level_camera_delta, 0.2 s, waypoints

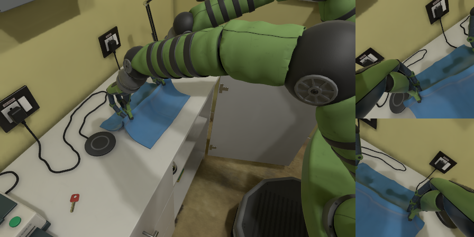R -69 510 700, 4 100 -2, -88 5 47, 0, tips 15 29 146, 24 44 144, 6 45 144. L -168 509 516, 4 100 -2, 88 -5 -47, 1, tips 14 -29 146, 24 -45 144, 6 -46 144. Camera 1379, 0 72 70, 100 0 0

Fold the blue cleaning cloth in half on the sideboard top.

R502438493501496503500t502535494i492480488m499489494 L510438494501496503499t504465494i494520489m500512493
